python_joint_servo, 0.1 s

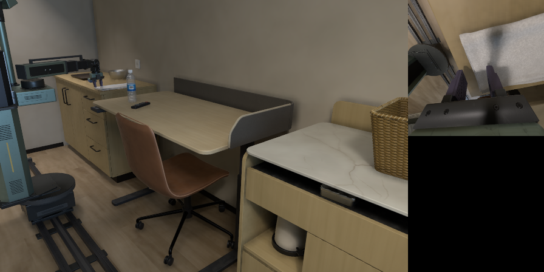R joints -23 83 83 -2 -86 115, 584 220 463, 7 -1 -100, 100 -3 7, 41. Torso joints 610. Base. Camera -420 -2339 915, 61 72 -33, 76 -65 0
arm.servo_j([-0.401, 0.083, 0.083, -0.034, -1.510, 1.999])
arm.gripper.move(0.041)
torso.move(0.610)
base.move(0.000, 0.000, 0.000)

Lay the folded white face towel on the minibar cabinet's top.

torso.move(0.585)
